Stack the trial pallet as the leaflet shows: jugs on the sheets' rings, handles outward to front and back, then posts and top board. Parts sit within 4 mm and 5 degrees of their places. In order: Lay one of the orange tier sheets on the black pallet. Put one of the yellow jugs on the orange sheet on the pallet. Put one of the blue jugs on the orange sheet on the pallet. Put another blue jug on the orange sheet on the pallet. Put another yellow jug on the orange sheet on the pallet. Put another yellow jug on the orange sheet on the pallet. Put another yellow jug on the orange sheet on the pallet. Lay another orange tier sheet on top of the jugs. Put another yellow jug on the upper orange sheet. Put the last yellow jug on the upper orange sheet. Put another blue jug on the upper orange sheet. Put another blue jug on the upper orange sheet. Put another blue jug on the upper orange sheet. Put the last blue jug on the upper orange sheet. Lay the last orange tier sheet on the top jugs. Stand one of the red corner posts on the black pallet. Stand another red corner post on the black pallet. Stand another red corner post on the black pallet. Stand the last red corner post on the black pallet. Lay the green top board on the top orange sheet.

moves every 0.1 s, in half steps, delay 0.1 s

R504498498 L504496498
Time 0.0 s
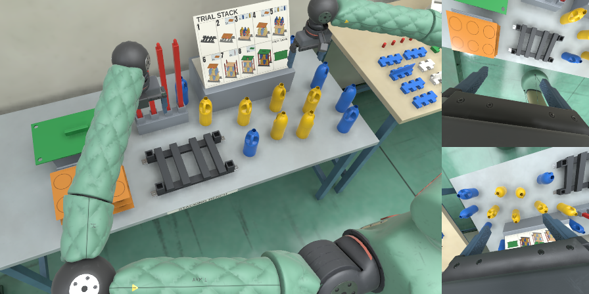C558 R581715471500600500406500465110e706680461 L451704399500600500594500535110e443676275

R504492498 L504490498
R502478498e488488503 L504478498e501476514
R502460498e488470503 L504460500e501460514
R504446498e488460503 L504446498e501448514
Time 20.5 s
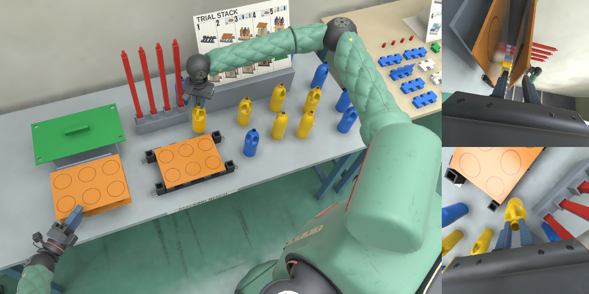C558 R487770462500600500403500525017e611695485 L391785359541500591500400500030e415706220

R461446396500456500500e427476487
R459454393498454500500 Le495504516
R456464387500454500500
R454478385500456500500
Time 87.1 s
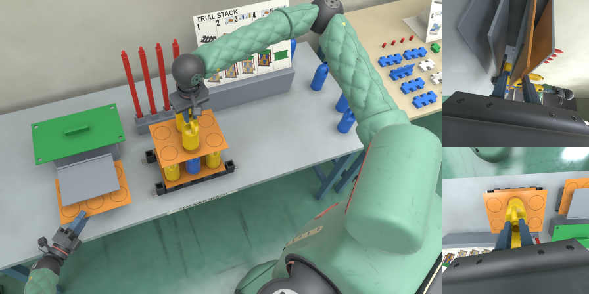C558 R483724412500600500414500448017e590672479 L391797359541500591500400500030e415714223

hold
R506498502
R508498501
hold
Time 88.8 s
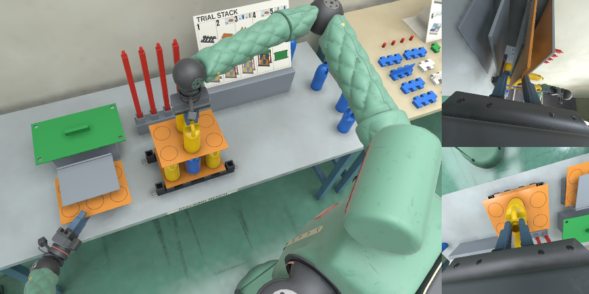C558 R484727412500600500406500465017e591673480 L391797359541500591500400500030e415714223

R502498500500500500540
R502496500500500500539
hold
hold
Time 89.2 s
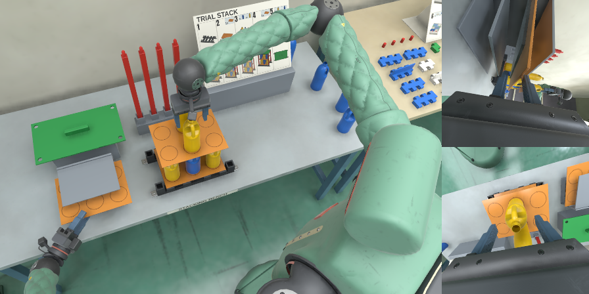C558 R484728412500600500406500465089e591673480 L391797359541500591500400500030e415714223

hold
R504488500
R504470500
R514456505500502500500
R535452514500506500500e528478504
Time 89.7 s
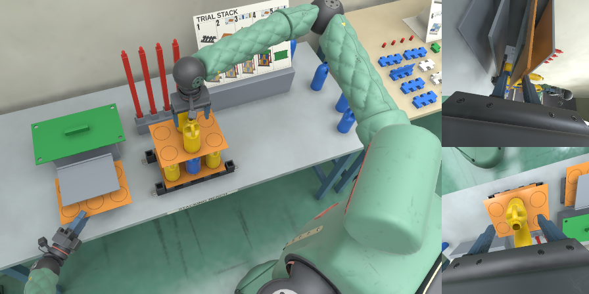C558 R484725412500600500406500465090e591672479 L391797359541500591500400500030e415714223

R568462528500510500500
R599476541500516500500
R622494552498520500500
R628506556498522500500e633520517
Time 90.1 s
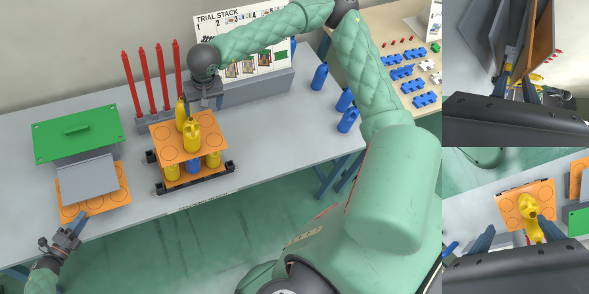C558 R496718417500600501404500472090e605669482 L391797359541500591500400500030e415713223

R626516552500522500500e631522509
R624520552500522500500e634524501
R622524550500522498500
R626528552500524498500
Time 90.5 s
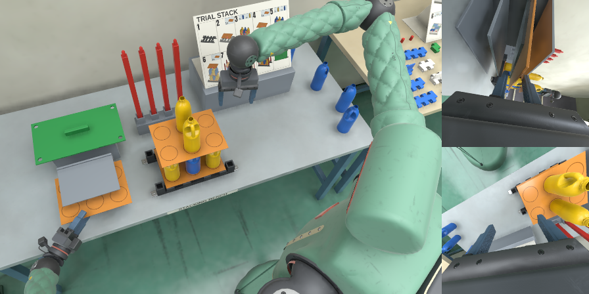C558 R523721429499600500401499488090e636673484 L391796359541500591500400500030e415713223

R622530550500522500500
R624532552500524500500e640538467
R626534552500526498500e644536458
R623534548500524498500e633536449
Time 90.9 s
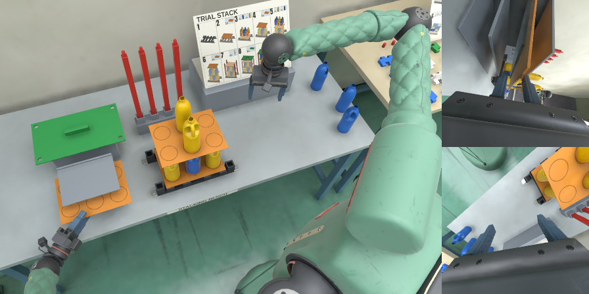C558 R549728440499600500400499506090e669681479 L391797359541500591500400500030e415714223

R621538544500522498500
R623542546500524500500
R623540546500524500500
R623540544502522500500
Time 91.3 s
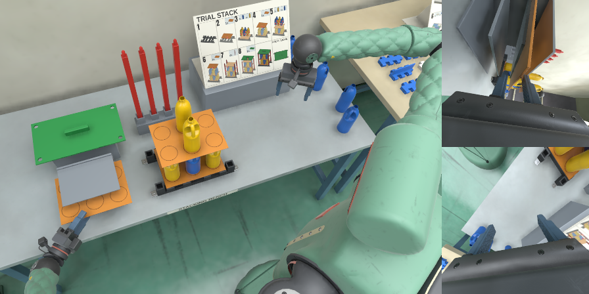C558 R574736450500600500403500523090e700690465 L391797359541500591500400500030e415714224

R621542540502522498500
R623544540500522498500
R619542538500520500500e590524402
R623546538500520500500e585526394 Le495500514
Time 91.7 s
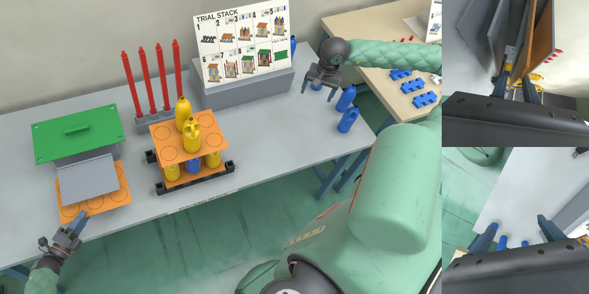C558 R600745459500600500408500539090e726696444 L391796359541500591500400500030e415714224

R623546536502518500500e571522399
R621546534502518498500e564514404
R621552534500518498500e552508410
R617556534500518500500e548504413
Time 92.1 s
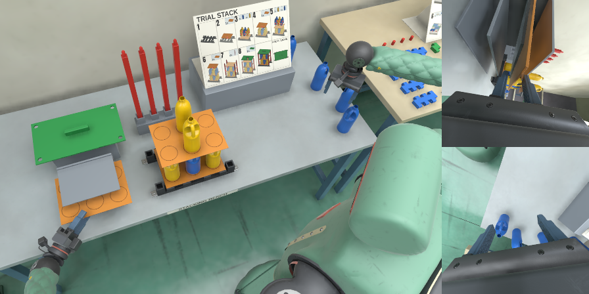C558 R629757468500600500415500553090e747701415 L391796359541500591500400500030e414713225

R608562529500516500500e537500425
R594566524502514500500e522502444
R565560518502510498500e512500471
R533548508
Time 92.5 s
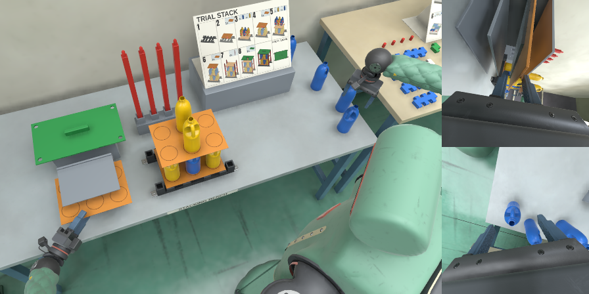C558 R649769474500600500421500561090e753702402 L391796359541500591500400500030e414713225

R512530501
R504510500
hold
hold
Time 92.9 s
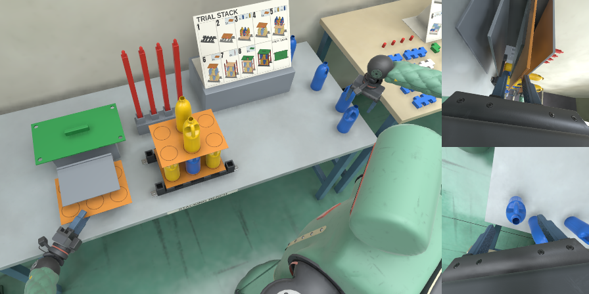C558 R653777475500600500422500562090e753701400 L391797359541500591500400500030e414714225

hold
hold
R500498498
R496498496
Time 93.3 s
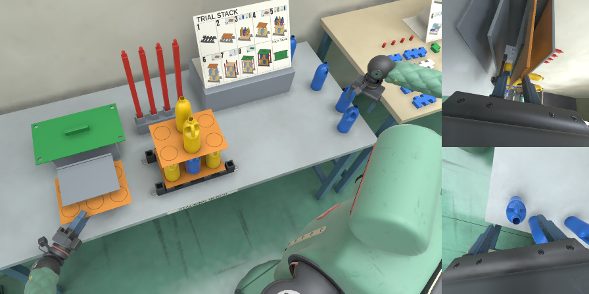C558 R653777475500600500422500562090e753701400 L391797359541500591500400500030e414714225

hold
hold
hold
R498516498500500502460
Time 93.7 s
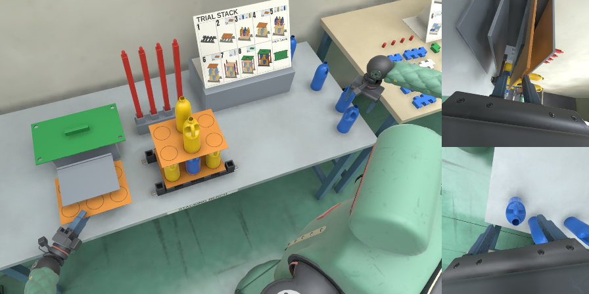C558 R653777475500600500422500562090e753701401 L391797359541500591500400500030e414714225

R494532498500500502460
R496526498500500500460e491506519
R500508500500500500460e495504512
R502498498500500500460e495500510
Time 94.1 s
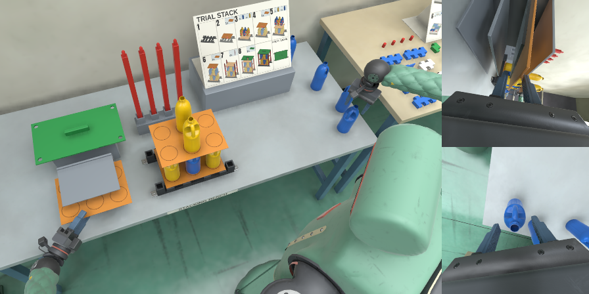C558 R652782475500600500422500562056e753701402 L391797359541500591500400500030e414713225

R502496498500500500460
R500494498500500500469
hold
R500498498
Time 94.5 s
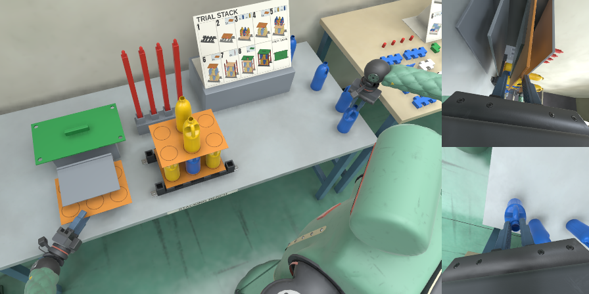C558 R652782475500600500422500562019e753701402 L391797359541500591500400500030e414713225

R500494498
R500480498
R494462496500498500500
R469444488500492500500e489504523
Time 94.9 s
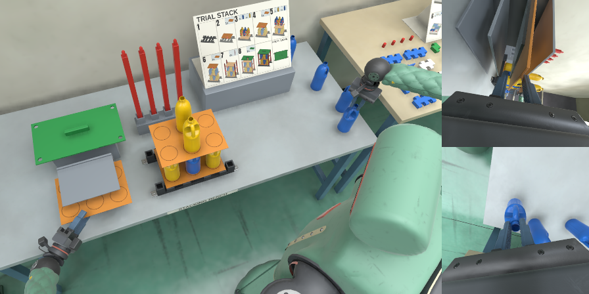C558 R652779475500600500422500562019e753701402 L391797359541500591500400500030e414713225

R441432480500486500500e481504543
R412426474500480500500e467500570
R400434469500476500500e458498585
R391440465500472500500e450494596
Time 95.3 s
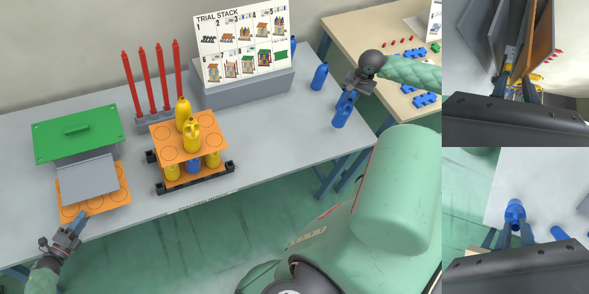C558 R637765471500600500415500553019e750702409 L391797359541500591500400500030e414713225

R389444463500472500500e439490604
R389444461500472502500e429486607
R387446461500472502500e419482612
R389446461498472500500
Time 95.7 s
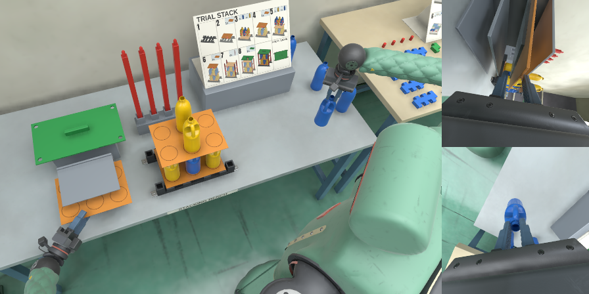C558 R614754463500600500406500534019e738700429 L391797359541500591500400500030e414713225

R389446461498472500500
R389444459500470500500
R393446459500472502500
R391442455500472502500
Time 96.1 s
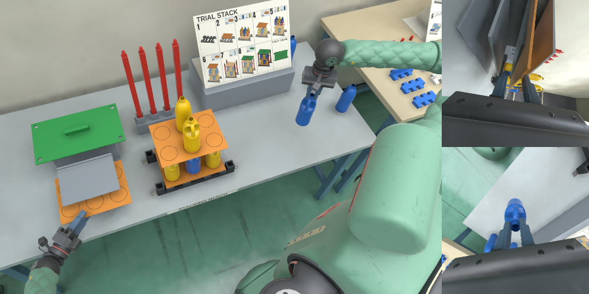C558 R590743455501600500401501514019e719695451 L391797359541500591500400500030e414713225

R391442455500470500500
R391446455500470500500e363458583
R391450455500470502500e364454571
R391450455500472502500e358454562
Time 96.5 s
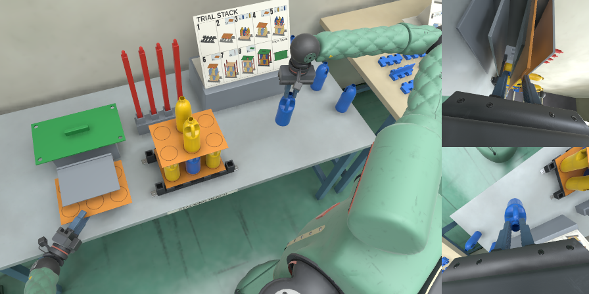C558 R566732446501600500400501492019e693688469 L391797359541500591500400500030e414713224

R389452453498470500500e351460556
R391456453498470500500e351460544
R389460451500470502500e346462534
R387466451500470502500e349466526
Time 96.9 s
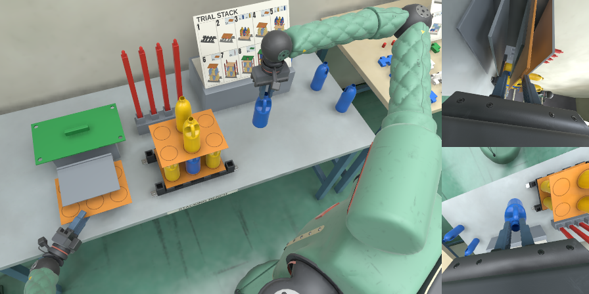C558 R542722436501600500404501471019e663678480 L391797359541500591500400500030e414713224

R387470451500470502500e351472518
R387478453500470502500e350476508
R391488453500472502500e358484501
R403508458500476500500
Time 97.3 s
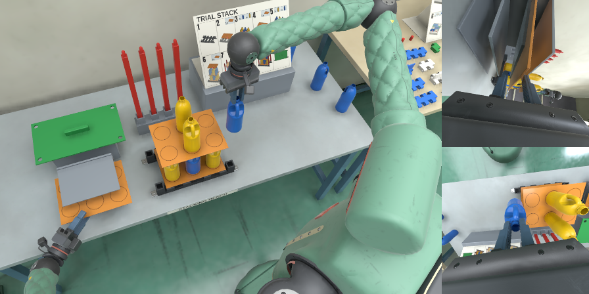C558 R517717426500600500413500450019e633671484 L391797359541500591500400500030e415713224

R428524469500482502500
R461532485500488502500
R485530493
R502518498
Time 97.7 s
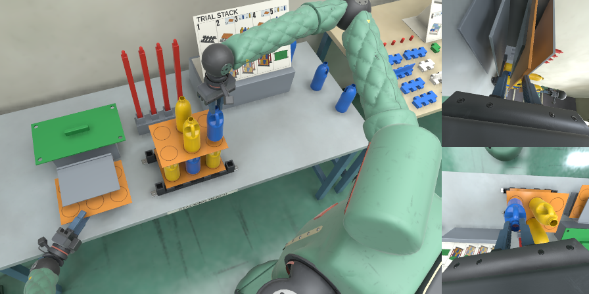C558 R503722420501600500420501440019e613671483 L391797359541500591500400500030e415713224

hold
hold
hold
hold
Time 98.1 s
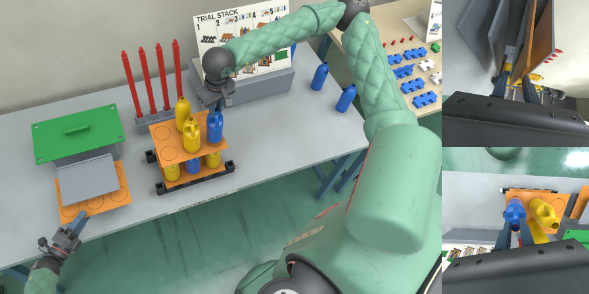C558 R503724420500600500420500440019e612673484 L391797358541500591500400500030e415713224

hold
R506496502
hold
R506498502
